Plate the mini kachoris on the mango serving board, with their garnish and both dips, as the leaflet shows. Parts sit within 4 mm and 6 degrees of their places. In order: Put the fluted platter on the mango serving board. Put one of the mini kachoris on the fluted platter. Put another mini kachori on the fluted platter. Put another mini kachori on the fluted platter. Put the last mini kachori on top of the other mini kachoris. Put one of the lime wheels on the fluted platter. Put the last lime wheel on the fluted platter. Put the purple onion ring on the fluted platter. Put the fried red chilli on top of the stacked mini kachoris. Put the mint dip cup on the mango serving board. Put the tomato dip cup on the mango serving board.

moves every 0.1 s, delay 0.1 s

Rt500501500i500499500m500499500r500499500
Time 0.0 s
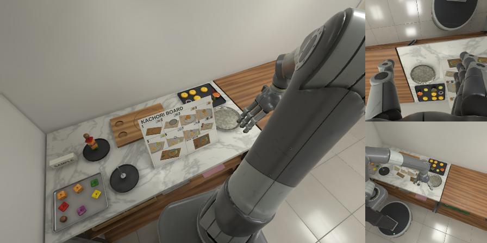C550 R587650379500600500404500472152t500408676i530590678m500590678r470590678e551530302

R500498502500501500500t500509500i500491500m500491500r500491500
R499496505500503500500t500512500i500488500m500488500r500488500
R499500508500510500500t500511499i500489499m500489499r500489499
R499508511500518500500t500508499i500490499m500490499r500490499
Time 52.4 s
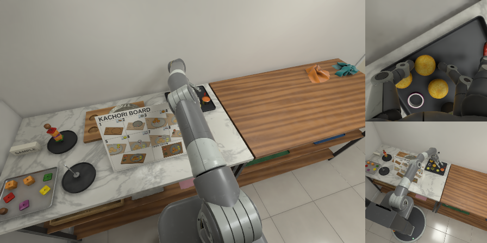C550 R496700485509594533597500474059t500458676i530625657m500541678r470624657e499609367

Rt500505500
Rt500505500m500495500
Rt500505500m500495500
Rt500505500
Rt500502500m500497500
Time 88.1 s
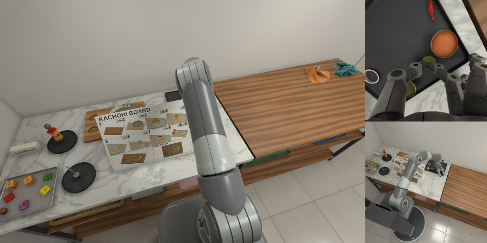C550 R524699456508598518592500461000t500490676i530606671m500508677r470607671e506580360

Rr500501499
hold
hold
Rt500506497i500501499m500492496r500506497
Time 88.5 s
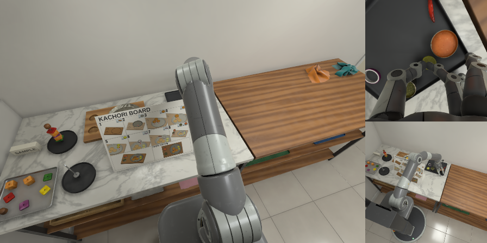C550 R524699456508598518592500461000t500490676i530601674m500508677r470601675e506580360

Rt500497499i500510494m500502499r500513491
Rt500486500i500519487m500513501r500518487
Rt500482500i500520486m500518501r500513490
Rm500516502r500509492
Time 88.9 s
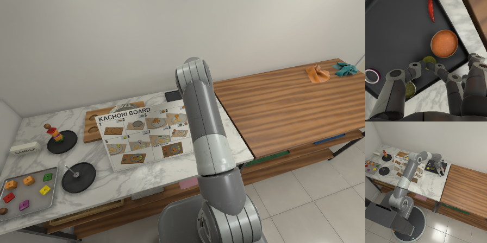C550 R524699456508598518592500461002t500486675i530610669m500511677r470613666e506580360

Ri500508493m500513501r500507494
Rm500510501
hold
R500498500i500504497
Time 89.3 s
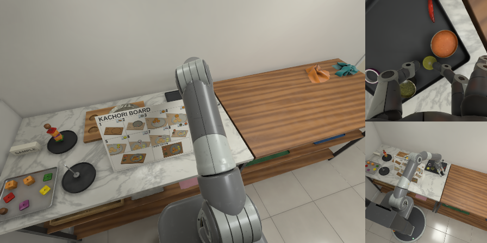C550 R524699456508598518592500461032t500472676i530622659m500527678r470625657e506580360

R500493500
R500488499i500502498m500499500
R500486499m500496500
R500488500
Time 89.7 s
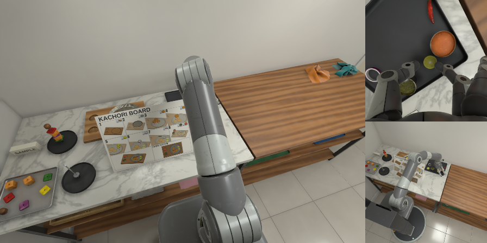C550 R524696456508598518592500461037t500471676i530625657m500531678r470625657e506578359

R500493500m500497500
R500497500m500498500
hold
R500499501
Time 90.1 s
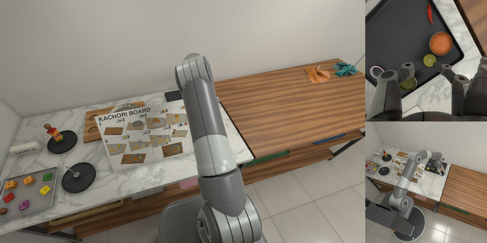C550 R524692456508598518592500461033t500471676i530625657m500527678r470625657e506576358

hold
R500500500
R500498499500501500500
R501495499500505500500
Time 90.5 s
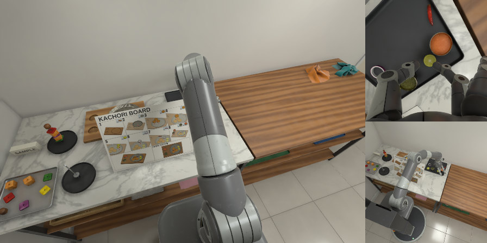C550 R524692456508598518592500461032t500471676i530625657m500527678r470625657e506576358

R502494499500510500500
R503498499500514500500
R504502499500515500500
R504504499500511500500
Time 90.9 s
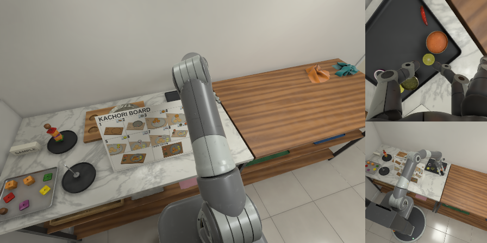C550 R525691456510598517585500448032t500471676i530625657m500527678r470625657e504576358

R504504499500507499500
R504503499
R502502499500500500500
hold
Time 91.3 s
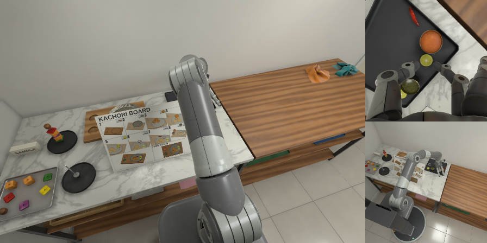C550 R526692455513598515579500438032t500471676i530625657m500527678r470625657e502578359

hold
hold
R501505500
R502511499
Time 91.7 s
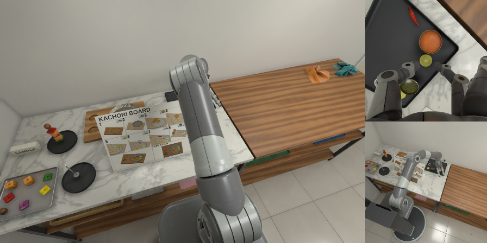C550 R527692455512598516579500439032t500471676i530625657m500527678r470625657e503578359

R502514499
R501513499
R500510500
R500507500
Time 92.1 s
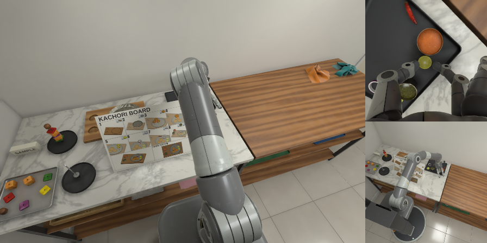C550 R527698455512598515579500439032t500471676i530625657m500527678r470625657e503581360

R500504500
hold
hold
Rt500503500m500496500
Rt500504500m500495500
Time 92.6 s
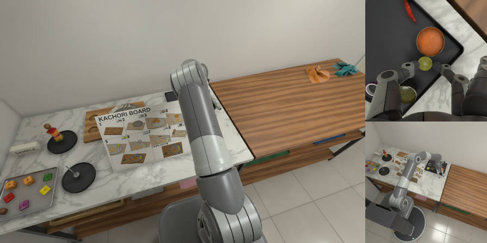C550 R527700455512598516579500439032t500471676i530625657m500526678r470625657e503582360

Rt500504500m500495500
Rt500504500m500495500
Rt500504500m500500499
R500501500t500504500
Rt500504500m500501500
Rt500504500
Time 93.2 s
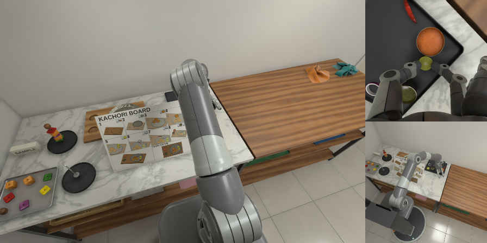C550 R527700455512598516579500439022t500477676i530625657m500523677r470625657e503582360

Rt500504500m500501500
Rt500505500
Rt500505500
Rt500504500
Rt500504500
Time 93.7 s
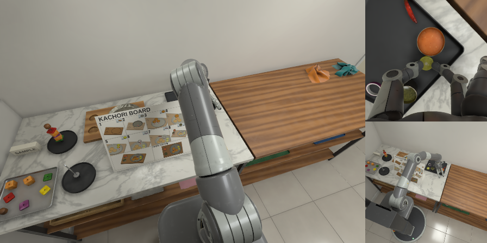C550 R527699455512598516579500439018t500482676i530625657m500524678r470625657e503582360

Rt500501500m500498500
Rt500503498i500496503m500493498r500497502
R501501499t500505498i500493506m500489497r500493506
R500494499t500506497i500493506m500488496r500493506
R499484500i500492506r500492506
R496473500t500504498i500492506m500493498r500492506
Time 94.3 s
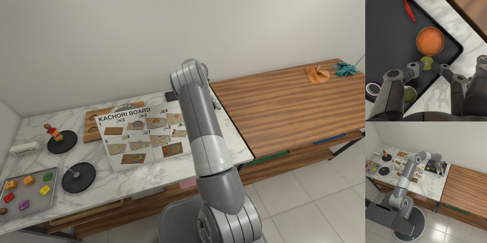C550 R527699455512598516579500439016t500483676i530619662m500523678r470620661e503581360

R489468498500498500500t500502499i500492506m500496499r500492506
R472472496500496500500i500492505r500492505
R455478494500494500500t500503499i500495503m500495499r500496503
R443488492499493500500t500504499i500497502m500494498r500498501
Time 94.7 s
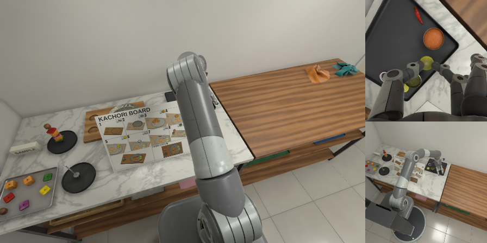C550 R521686454511598517581501441016t500483675i530609669m500523678r470610669e499574356

R439495491499492500500t500503499i500498501m500496499r500498501
R438499491500491499500i500499500r500500499
R437501491500491500500r500499500
R437502491500490500500i500501499
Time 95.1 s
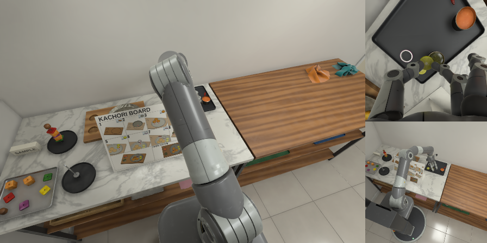C550 R495683450510598517587500452016t500483676i530605671m500523678r470606670e488572349

R438501491500490500500
R437501491500490501500
R437501491500490501500
R438502491500491500500
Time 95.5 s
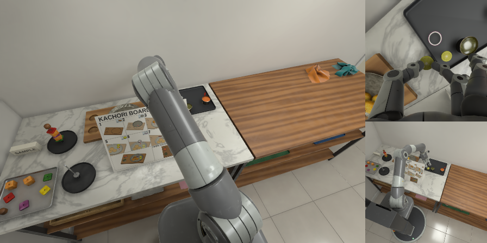C550 R466683446507598519594500465016t500483676i530606670m500523678r470606670e478574345

R438502491500491500500
R440503491500491500500
R444503492500493501500
R452504493500494501500
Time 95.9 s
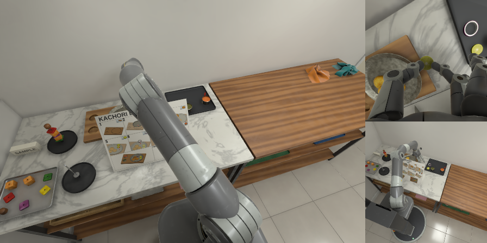C550 R439684442505598519598499479016t500483676i530606670m500523678r470606670e469582342

R461505495500495501500
R474508497m500495498
R487510498m500496499
R495507499501499500500
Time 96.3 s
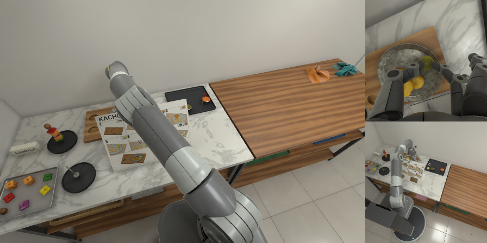C550 R421687440503598519599500485016t500483676i530606670m500523678r470606670e464592342

R499503500
Ri500501500
Rr500501500
hold
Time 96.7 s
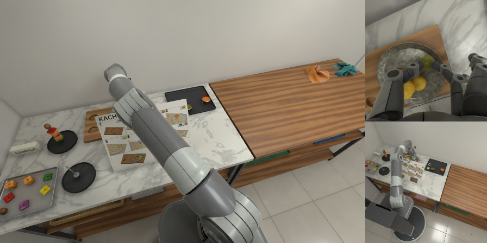C550 R420689439503598520599500486016t500483676i530607670m500523678r470606670e463593342

hold
R499506500
R499512500
R500513499
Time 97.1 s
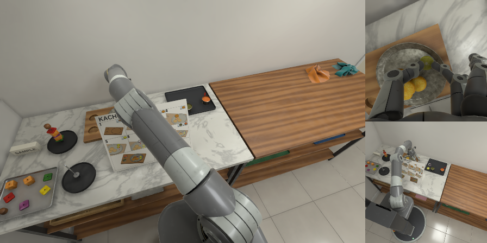C550 R420691439503598520599500486016t500483676i530607670m500523678r470608670e463594342

R500508499
R500504500
R500502500
R500501500
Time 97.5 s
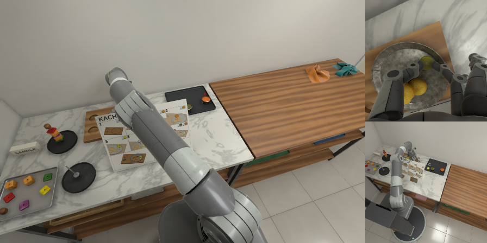C550 R420694439503598520599500486016t500483676i530607670m500523678r470608670e462596343

R500500500
hold
hold
Rt500501499i500502499m500497499r500501499
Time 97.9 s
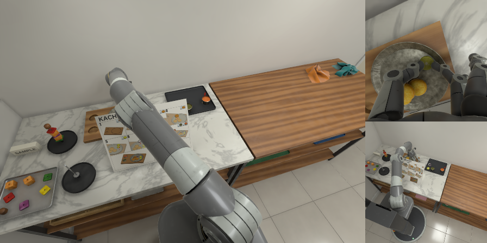C550 R420695439503598520599500486016t500483676i530607670m500523678r470608670e462596343

Rt500496500i500508494m500499499r500508494
Rt500490500i500514489m500503500r500514489
Rt500489500i500515489m500504500r500515489
Rm500504501
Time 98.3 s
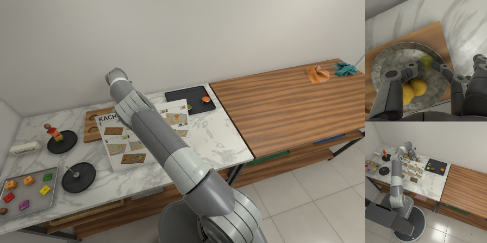C550 R420695439503598520599500486022t500478675i530617663m500524677r470617663e462596343

hold
Rr500501499
hold
R500495500
R501485500
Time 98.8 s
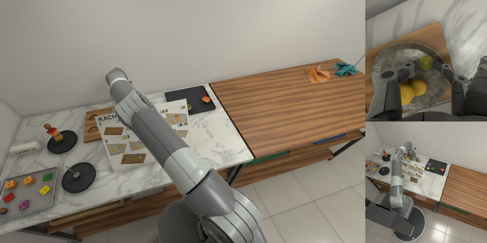C550 R420694439503598520599500486031t500472675i530625657m500526678r470624658e462596343

R509479501499497500500r500502498
R524479501499492500500
R540484502499485500500e525460504
R552491502498476500500e536460509
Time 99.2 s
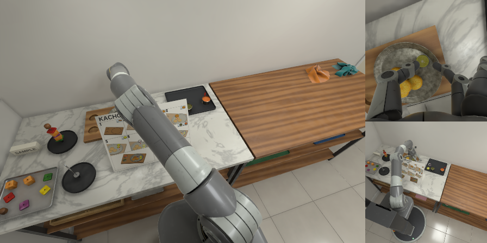C550 R425687440502598520600500492031t500472675i530625657m500526678r470623659e465588342

R559497504497469500500r500503497e542467513
R559502504496466500500
R558503503497465499500
R558503503497465498500
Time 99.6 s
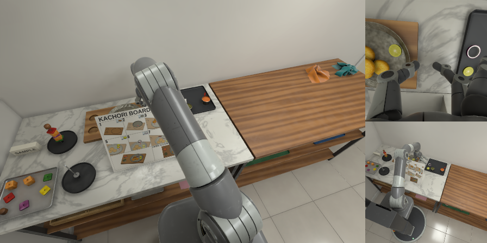C550 R449685441494599515593500536031t500472675i530625657m500526678r470623659e483573347

R557503504497466498500
R556505504497467498500
R552506503498471499500
R545506502499478499500
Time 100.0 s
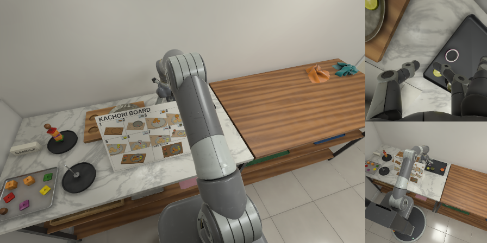C550 R474687443491599508562499579031t500472675i530625657m500526678r470622659e502570354

R533508502499485499500
R519510501499491499500
R509510501
R503506500500499499500
